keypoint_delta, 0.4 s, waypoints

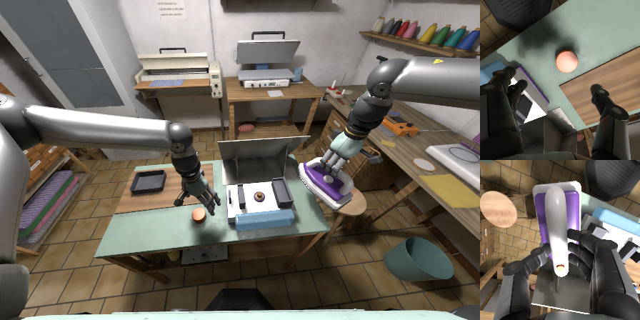R 334 428 381, 0 100 0, -86 0 -52, 22, tips 0 -21 145, 23 18 146, 0 18 146, -23 18 146. L -161 563 331, -1 100 0, -90 -1 44, 104, tips 0 61 148, 23 -74 145, 0 -61 149, -23 -74 145. Base. Camera 706, 0 71 70, 100 0 0

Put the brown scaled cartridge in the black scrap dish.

R500496499487500493511500508t500531485i500483494m500483494r500483494 L500500500480500509519500490t500515497i500472484m500487498r500471484 B500500500
